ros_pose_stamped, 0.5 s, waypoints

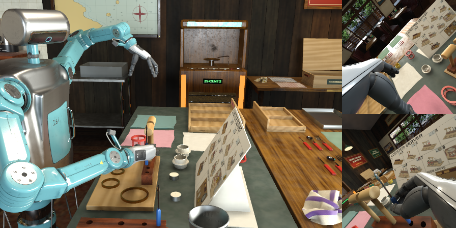R 463 -47 148, -2 97 -25, 100 2 0, 7, tips 15 35 124, 21 56 125, 4 57 125. L 411 349 353, 0 0 -100, -99 15 0, 96, tips 15 12 123, 21 -106 124, 4 -106 125. Base. Camera 567 -1133 601, -1 96 -28, 100 2 1
right_pose: {position: {x: 0.4634, y: -0.0465, z: 0.1484}, orientation: {x: -0.553, y: -0.566, z: -0.427, w: 0.437}}
right_gripper: {position: 0.0068}
right_thumb: {thumb_x: 0.0151, thumb_y: 0.0351, thumb_z: 0.1237}
right_index: {index_x: 0.0213, index_y: 0.0564, index_z: 0.1252}
right_middle: {middle_x: 0.0039, middle_y: 0.0574, middle_z: 0.1252}
left_pose: {position: {x: 0.4111, y: 0.3490, z: 0.3530}, orientation: {x: 0.653, y: -0.758, z: -0.002, w: 0.001}}
left_gripper: {position: 0.0960}
left_thumb: {thumb_x: 0.0151, thumb_y: 0.0120, thumb_z: 0.1231}
left_index: {index_x: 0.0212, index_y: -0.1056, index_z: 0.1242}
left_middle: {middle_x: 0.0041, middle_y: -0.1062, middle_z: 0.1253}
base: {forward: 0.0000, left: 0.0000, turn_left: 0.000}

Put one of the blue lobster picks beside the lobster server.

right_pose: {position: {x: 0.4643, y: -0.0413, z: 0.1431}, orientation: {x: -0.558, y: -0.568, z: -0.423, w: 0.433}}
right_gripper: {position: 0.0000}
right_thumb: {thumb_x: 0.0170, thumb_y: 0.0476, thumb_z: 0.1196}
right_index: {index_x: 0.0202, index_y: 0.0491, index_z: 0.1228}
right_middle: {middle_x: 0.0042, middle_y: 0.0534, middle_z: 0.1236}
left_pose: {position: {x: 0.4109, y: 0.3490, z: 0.3531}, orientation: {x: 0.653, y: -0.758, z: -0.002, w: 0.001}}
base: {forward: 0.0001, left: 0.0001, turn_left: 0.000}
